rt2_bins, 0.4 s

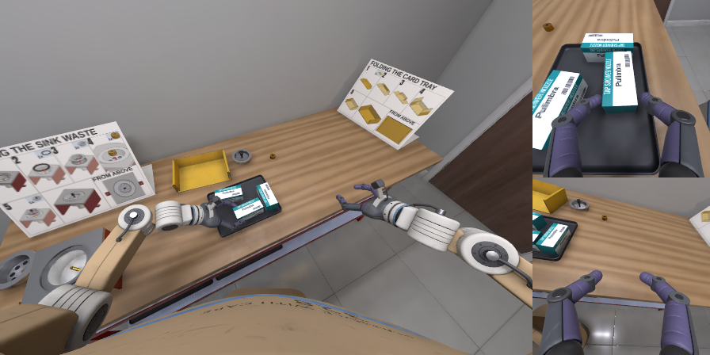R 419 -269 151, 76 30 -57, 46 -88 14, 55, tips 0 -36 146, 0 35 147. L 402 104 37, 35 -70 -63, -89 -45 1, 55, tips 0 36 146, 0 -35 146. Base. Head 0 52. Camera 90 -1 648, 62 0 -79, 0 -100 0

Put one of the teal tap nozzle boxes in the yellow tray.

0 128 128 128 128 128 128 144 128 128 128 128 128 128 129 128 128 128 126 130 201 128 108 123 128 154 121 128 128 128 128 128
